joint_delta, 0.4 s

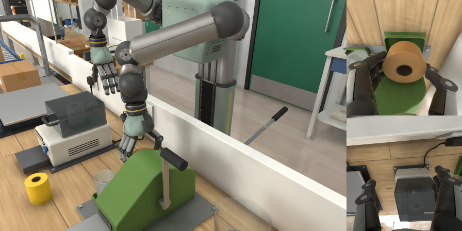R joints 121 1 -115 82 -71 33 79, 548 25 206, 0 0 -100, 0 100 0, 126, tips 0 -75 145, 23 74 147, 0 74 147, -23 74 147. L joints 107 39 -123 82 -77 7 127, 600 367 77, 2 19 -98, -100 6 0, 83, tips 0 51 145, 23 -45 147, 0 -50 146, -23 -44 146. Torso joints 745. Camera 962 949 576, -56 -69 -46, -77 63 0

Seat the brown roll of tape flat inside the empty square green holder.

R500500500501500500500500 L500508500507500496503485t500470496i500517498m500519499r500517498
